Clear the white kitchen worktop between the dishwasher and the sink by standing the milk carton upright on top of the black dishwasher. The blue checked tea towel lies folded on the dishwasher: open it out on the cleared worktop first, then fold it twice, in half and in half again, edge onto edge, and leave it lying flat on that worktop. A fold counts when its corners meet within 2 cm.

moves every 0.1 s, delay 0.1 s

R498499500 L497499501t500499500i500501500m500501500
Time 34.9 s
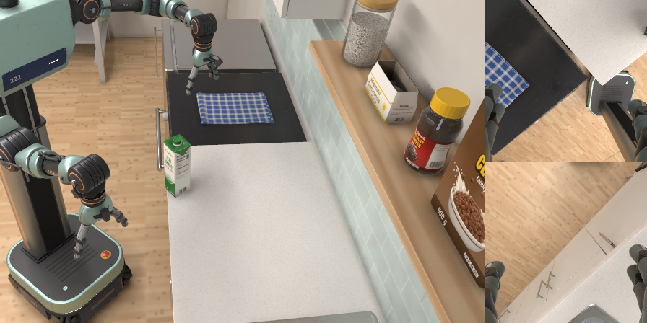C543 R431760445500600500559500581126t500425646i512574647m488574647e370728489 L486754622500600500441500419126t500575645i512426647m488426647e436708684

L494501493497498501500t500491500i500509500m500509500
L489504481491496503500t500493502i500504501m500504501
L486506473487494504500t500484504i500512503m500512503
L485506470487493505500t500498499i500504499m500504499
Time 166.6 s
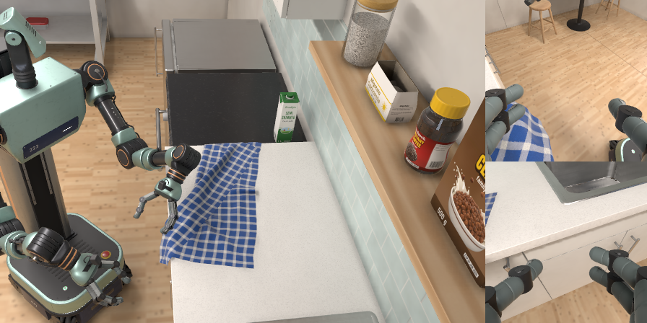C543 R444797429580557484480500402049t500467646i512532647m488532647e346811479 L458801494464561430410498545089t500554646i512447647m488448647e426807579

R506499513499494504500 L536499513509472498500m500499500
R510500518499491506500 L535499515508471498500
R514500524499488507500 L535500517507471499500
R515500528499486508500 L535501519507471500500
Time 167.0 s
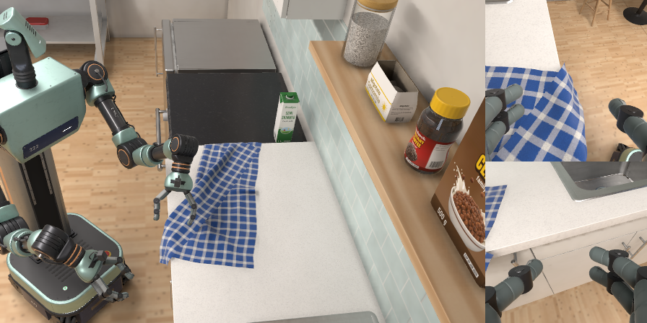C543 R447798434578561490489498401049t500467646i512532647m488532647e351809480 L475801499497572431400498502090t500554646i512447647m488447647e427807579

R517500530498484509500 L536501521506470499500
R517501529498484509500 L534501523505471499500
R517501530499484509500 L534502526505471499500
R517500531499485509500 L534503527505470498500
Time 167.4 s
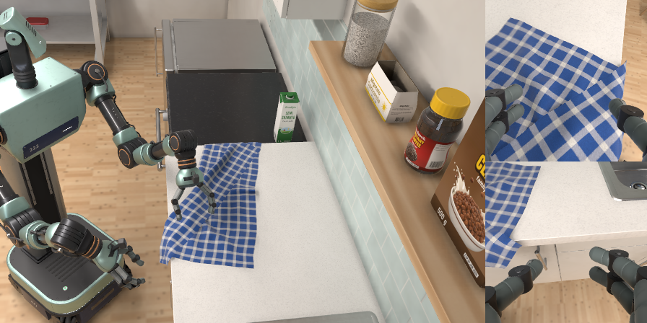C543 R454799447570571506512496401049t500467646i512532647m488532647e362803484 L491802508525578442409499459090t500554646i512447647m488447647e428807580

R517500530498485509500 L530505527504472498500
R517500529498485509500 L526508526503474498500
R515500526499487508500 L521514522503479498500
R512501522499489506500 L515519516502485498500
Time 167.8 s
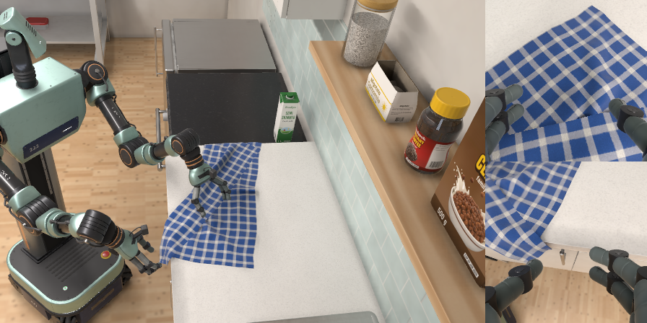C543 R462800460556580519536497407049t500467646i512532647m488532647e373793489 L506805520548580463434504425090t500554646i512447647m488447647e428807581

R507500515499492504500 L508521509501492499500
R504499510500495503500 L502522504501496500500
R501499505 L500517501
R499499502 L499512500
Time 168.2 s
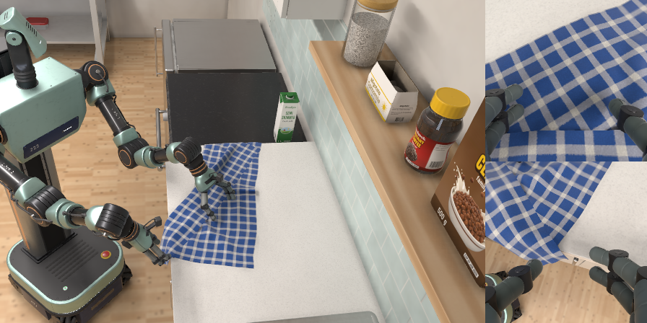C543 R466801467547584526548500412049t500467646i512532647m488532647e378785491 L511814525554580473447507416090t500554646i512447647m488447647e427810582

L499507501
L499504501
hold
hold
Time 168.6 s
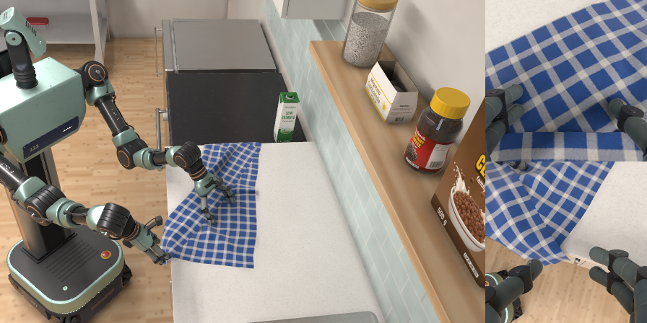C543 R466801468547584526548500412049t500467646i512532647m488532647e378785492 L511818525554580473447507416090t500555646i512447647m488447647e425812583

Lt500499500
hold
R499499500
hold
R499499500
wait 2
Lm500500499
R502500503499498498500t500503500i500498500m500498500
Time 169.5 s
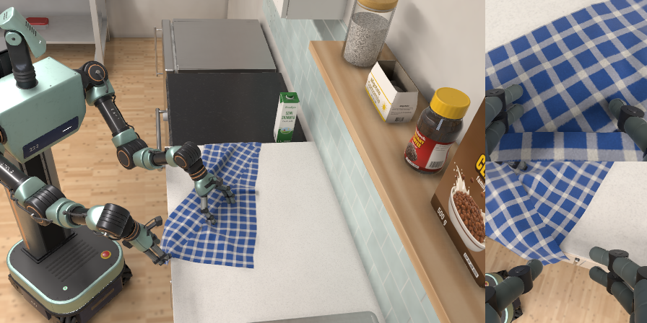C543 R466801467547584526548500412049t500467646i512532647m488532647e378785491 L511818525554580472447507415090t500554646i512447647m488447647e425812583

R505502508499496495500t500507498i500495499m500495499
R511504515500493491500t500504499i500497499m500497499
R517507523500490486500t500509498i500493499m500493499 Lm500500501
R522509528499487481500t500500501i500499500m500499500 Lt500499500
